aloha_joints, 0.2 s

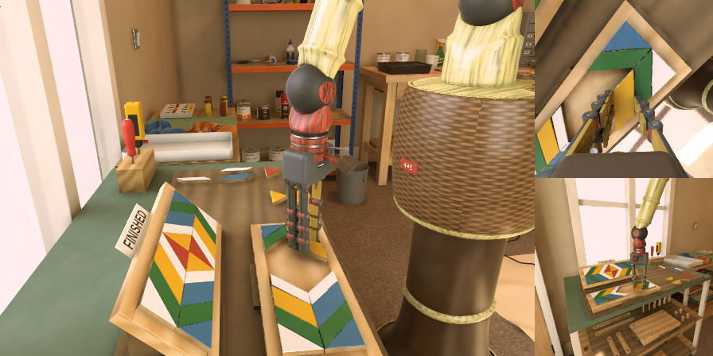R joints -16 29 43 85 0 22 77, 546 150 61, 0 0 -100, -87 -50 0, 34. Torso joints 373. Base. Camera 837 759 445, -31 -88 -37, -94 34 -1
[-0.282, 0.513, 0.749, 1.489, -0.007, 0.387, 1.335, 0.26, 0.373, 0.000, 0.000, 0.000]

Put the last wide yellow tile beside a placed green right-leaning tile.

[-0.279, 0.510, 0.753, 1.494, -0.006, 0.380, 1.331, 0.20, 0.373, 0.000, 0.000, 0.000]
